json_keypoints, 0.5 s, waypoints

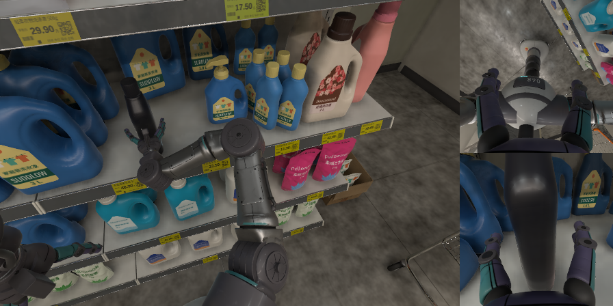R 440 -359 126, 75 -66 0, -66 -75 0, 83, tips 0 -50 96, 8 49 97, -8 49 97. L 225 -15 250, 0 0 -100, 0 -100 0, 83, tips 0 50 96, 8 -49 97, -8 -49 97. Camera 16 -67 578, 30 -55 -78, -88 -47 0
{"right": {"points": [349.2, -279.8, 125.7, 473.5, -319.8, 126.1, 405.7, -397.6, 126.1], "thumb": [0.0, -49.7, 95.7], "index": [7.6, 49.3, 96.9], "middle": [-7.6, 49.3, 96.6]}, "left": {"points": [225.3, -14.6, 369.5, 225.3, -66.2, 249.5, 225.3, 37.0, 249.5], "thumb": [0.0, 50.0, 96.0], "index": [7.6, -49.3, 96.7], "middle": [-7.6, -49.3, 96.7]}}

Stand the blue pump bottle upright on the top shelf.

{"right": {"points": [315.6, -257.1, 138.0, 439.9, -297.2, 138.3, 372.0, -374.9, 138.2], "thumb": [0.0, -50.2, 96.5], "index": [7.6, 49.2, 96.9], "middle": [-7.6, 49.2, 96.6]}}
